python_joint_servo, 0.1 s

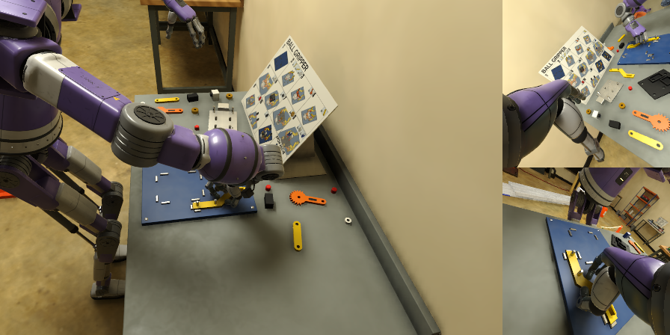R joints 93 43 -99 54 121 -90 -131, 457 -308 852, -2 -2 -100, -72 69 0, 8, tips 19 30 107, 19 62 108, 6 45 63, -10 43 55. L joints 113 87 -90 132 84 -55 13, 395 245 1058, 0 0 -100, -82 57 0, 96, tips 15 12 123, 21 -106 124, 4 -106 125, -13 -107 122. Torso joints 475. Base. Camera 341 -889 1575, 22 68 -70, 97 -21 10
right.servo_j([1.627, 0.756, -1.736, 0.938, 2.108, -1.571, -2.290])
right.gripper.move(0.008)
right.move_thumb(0.019, 0.030, 0.107)
right.move_index(0.019, 0.062, 0.108)
right.move_middle(0.006, 0.045, 0.063)
right.move_ring(-0.010, 0.043, 0.055)
left.servo_j([1.969, 1.515, -1.576, 2.313, 1.458, -0.962, 0.229])
left.gripper.move(0.096)
left.move_thumb(0.015, 0.012, 0.123)
left.move_index(0.021, -0.106, 0.124)
left.move_middle(0.004, -0.106, 0.125)
left.move_ring(-0.013, -0.107, 0.122)
torso.move(0.475)
base.move(0.000, 0.000, 0.000)

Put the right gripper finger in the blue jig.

right.servo_j([1.644, 0.776, -1.729, 0.973, 2.106, -1.582, -2.269])
right.gripper.move(0.012)
right.move_thumb(0.019, 0.027, 0.107)
right.move_index(0.019, 0.065, 0.108)
left.servo_j([1.969, 1.516, -1.575, 2.313, 1.458, -0.962, 0.229])
